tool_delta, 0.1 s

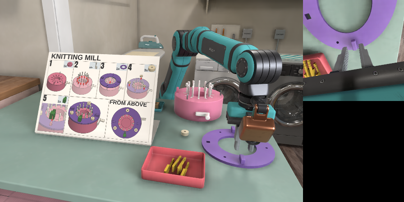R 262 341 555, 0 100 0, 98 0 -19, 26. Camera 399, 0 35 94, 100 -1 0

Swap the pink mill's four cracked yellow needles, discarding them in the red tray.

R500500502500500500500
